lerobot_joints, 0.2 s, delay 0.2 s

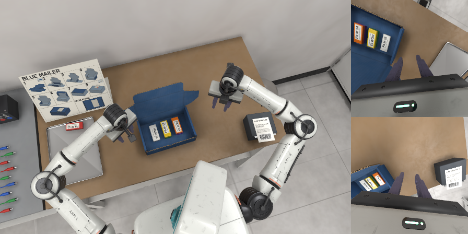R joints 111 54 -91 95 -76 105 -101, 461 -295 162, 0 0 -100, -58 -82 0, 40. L joints 108 31 -92 94 -77 95 -87, 474 132 128, 4 2 -100, -50 87 -1, 48. Torso joints 305. Base. Camera 97 40 1181, 35 -12 -93, -31 -95 1
{"right_j1.pos": 110.6, "right_j2.pos": 53.7, "right_j3.pos": -90.6, "right_j4.pos": 95.3, "right_j5.pos": -76.2, "right_j6.pos": 104.7, "right_j7.pos": -101.4, "right_grip.pos": 31, "left_j1.pos": 107.6, "left_j2.pos": 31.3, "left_j3.pos": -92.4, "left_j4.pos": 94.3, "left_j5.pos": -77.3, "left_j6.pos": 95.5, "left_j7.pos": -86.8, "left_grip.pos": 37, "t1.pos": 305.2, "forward.pos": 0.0, "left.pos": 0.0, "turn_left.pos": 0.0}

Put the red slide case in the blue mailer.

{"right_j1.pos": 110.6, "right_j2.pos": 53.7, "right_j3.pos": -90.6, "right_j4.pos": 95.2, "right_j5.pos": -76.2, "right_j6.pos": 104.8, "right_j7.pos": -101.4, "right_grip.pos": 31, "left_j1.pos": 108.0, "left_j2.pos": 39.1, "left_j3.pos": -97.1, "left_j4.pos": 86.3, "left_j5.pos": -80.6, "left_j6.pos": 96.0, "left_j7.pos": -83.5, "left_grip.pos": 37, "t1.pos": 304.4, "forward.pos": 0.0, "left.pos": 0.0, "turn_left.pos": 0.0}
